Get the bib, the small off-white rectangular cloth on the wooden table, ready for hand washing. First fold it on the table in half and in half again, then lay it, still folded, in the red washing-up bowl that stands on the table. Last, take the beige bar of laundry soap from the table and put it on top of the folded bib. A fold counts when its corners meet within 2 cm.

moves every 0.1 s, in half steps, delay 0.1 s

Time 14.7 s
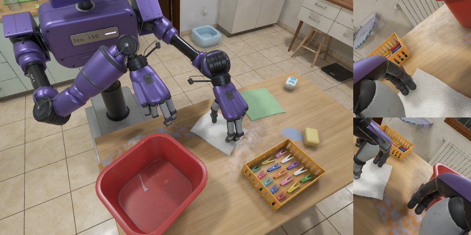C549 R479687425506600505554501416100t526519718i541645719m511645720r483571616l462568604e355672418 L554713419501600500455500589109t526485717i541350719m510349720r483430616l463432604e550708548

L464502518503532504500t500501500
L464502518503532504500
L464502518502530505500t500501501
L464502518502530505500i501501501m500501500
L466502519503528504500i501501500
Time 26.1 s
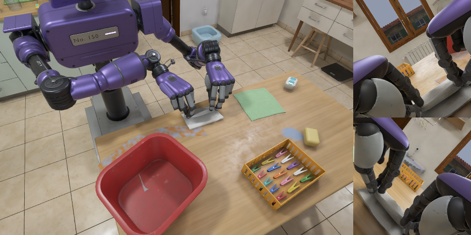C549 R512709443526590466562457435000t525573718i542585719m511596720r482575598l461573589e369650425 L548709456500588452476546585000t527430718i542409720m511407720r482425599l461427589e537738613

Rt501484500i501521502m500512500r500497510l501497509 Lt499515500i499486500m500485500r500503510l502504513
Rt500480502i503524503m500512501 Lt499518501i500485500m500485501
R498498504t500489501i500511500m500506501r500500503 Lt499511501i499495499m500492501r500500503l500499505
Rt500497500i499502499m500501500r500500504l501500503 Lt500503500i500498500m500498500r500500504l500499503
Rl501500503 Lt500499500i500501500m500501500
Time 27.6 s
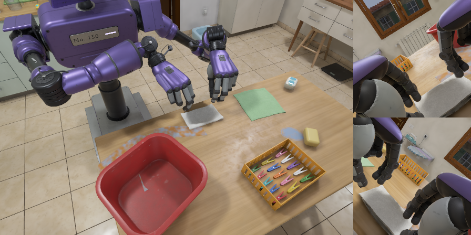C549 R505697449519597484565475428026t526556718i542608719m511608719r483570616l463568605e366642423 L549697464494596471474526593027t526445718i541392720m511392719r483430615l463431604e554719609

R487456489520500505500e475452488 L519456502515500505500e553402477
R491466491515500505500e478464489 L515464501511500505500e534436472
R491472491510500503500e483474494 L511470501505498504500e517468470
R494484499506500501500e489488495 L505484503501498503500
R497490501e494504495
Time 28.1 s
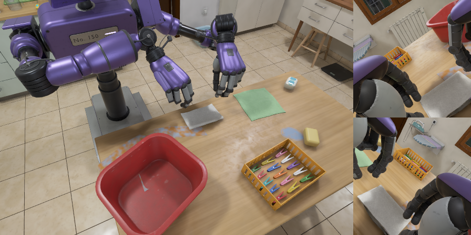C549 R502689447513599499566490426026t526556718i542608719m511608719r483570616l463568605e360627421 L553688465489598486473510596027t526445718i541392720m511392719r483430615l463431604e568694603

Re501510498
hold
hold
R479496497500502500500e486488493 L497496501500494500500t500508500i500492500m500492500
R460492487e463468484 L498500499502488501500t500512500i500488500m500488500e499502479
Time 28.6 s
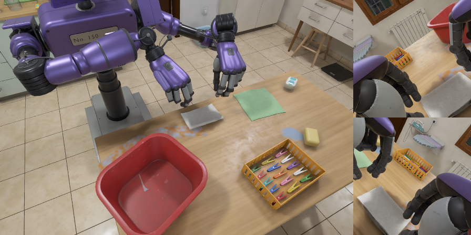C549 R502688448514599499566490425026t526556718i542608719m511608719r483570616l463568605e360625421 L553688465489598485472511595027t526445718i541392720m511391719r483430615l463431604e568694604

R433482478500504500500e443474470 L497500496504480502500t500510500
R413480473501504503500e431490464 L494504495504472502500
R404478469502506505500 L495504491504466502500i500499500
R400480469503506508500 L495506491505466503500
R401476470503504508500e423500467 L495502491506466501500
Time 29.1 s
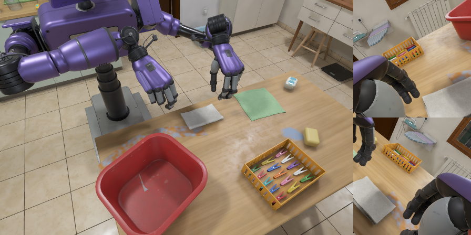C549 R481684440515599498562489422026t526556718i542608719m511608719r483570616l463568605e343617413 L553690462490598485448508585050t526456718i541380720m511380719r483430615l463431604e569693599

R400478469502506510500e422494473 L493504492508466502500e502486432
R400478467502506510500e423494476 L494502490508466502500e513466442
R400484469504506511500e422502478 L495508491508466502500e515456447
R400476467504506511500e420498481 L498500490506466501500e511452450
R399474471502506510500e418500485 L495500493505468503500e508456448
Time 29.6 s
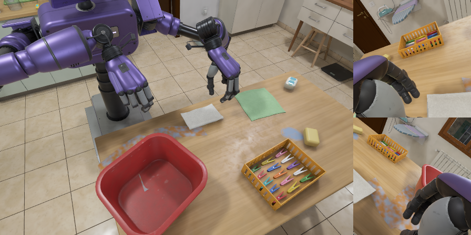C549 R454679431512599498558491419026t526556718i542608719m511608719r483570616l463568605e319614405 L552692460492599488422501562050t526456718i541380720m511380719r483430615l463431604e571686588

R401476470502506510500e417500488 L497502492505468503500e504458446
R404480469502506510500e418504491 L497506492505468503500e502458445
R416480472e429504494 L497502492505472503500e499464446
R426484477502504510500e439506497 L494500495505476503500e499466453
R433484478 L496502494504478502500e502448463
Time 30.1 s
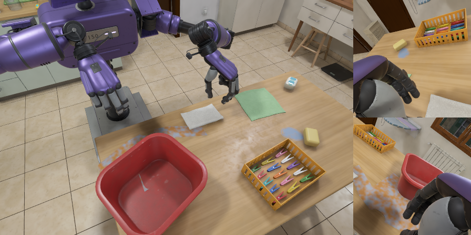C549 R428673423510599498555493416026t526556718i542608719m511608719r483570616l463568605e293612403 L551693457493599490406497535050t526456718i541380720m511380719r483430615l463431604e573673577

R434484479501504507500 L498504495504478502500e505434471
R432484480502506505500 L497500496504480502500e502430472
R432484480 L497498496504478502500e501432471
R430482479499504506500 L498500495503476504500e495432464
R425482477501504507500 L496500494505476504500e492432461
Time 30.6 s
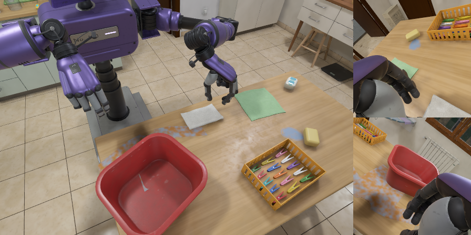C549 R409670417507600499552495414026t526556718i542608719m511608719r483570616l463568605e275613404 L551695456494599492401495512050t526456718i541380720m511380719r483430615l463431604e574654571

R419480474502504505500 L496500494505474504500e487428454
R408480470502506505500 L497502492505470503500e484430450
R401478470502506505500 L496504489505468503500e478432440
R400478469502506505500 L497508492505466503500e476442439
R400476467500506504500 L497514492505468503500e476456439
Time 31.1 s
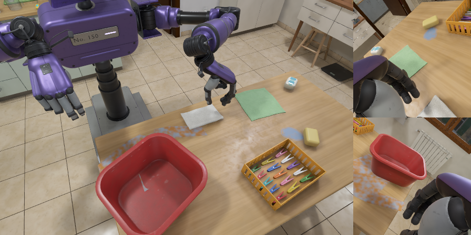C549 R385665409505600499548497412026t526556718i542608719m511608719r483570616l463568605e251614409 L550697453492600494402491481050t526456718i541380720m511380719r483430615l463431604e572634563

R400476469501506507500 L496526494505472503500
R403476471501506507500 L498536495504480500500
R408478470502506505500e438516532 L499548497503490499500e481478466
R421482475502506505500 L498548499
R441484484 L499532502e488474483
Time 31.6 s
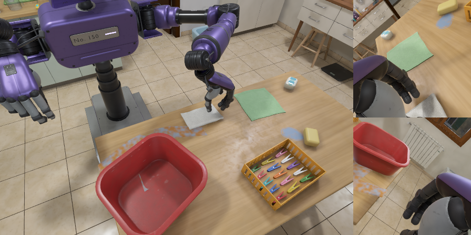C549 R359660400502600499543498410026t526556718i542608719m511608719r483570616l463568605e226619420 L550708451492600496408492461050t526456718i541380720m511380719r483430615l463431604e567627553

R469492491 L500526504e487476480
L501510503e492490485
R497498501500502504500
hold
hold
